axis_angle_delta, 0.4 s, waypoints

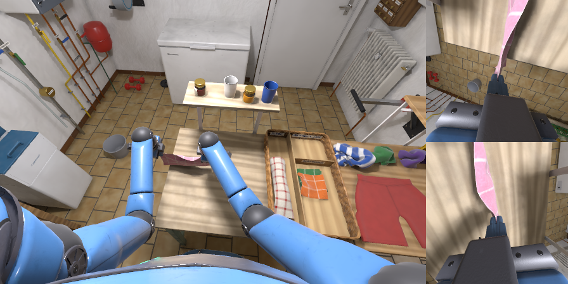R 564 83 143, 26 8 -96, 96 0 26, 2. L 564 318 143, 27 0 -96, -96 1 -27, 2. Base. Head 6 54. Camera 104 8 918, 58 6 -81, 10 -99 0

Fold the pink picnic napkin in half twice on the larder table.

right position: -2.2 -0.3 -1.3; rotation: 0.22 -0.97 0.07 3.4; gripper: 0.3
left position: -2.1 -0.1 -1.1; rotation: -0.03 -1.00 0.08 3.1; gripper: 0.3
base: 0.0 0.0 0.0
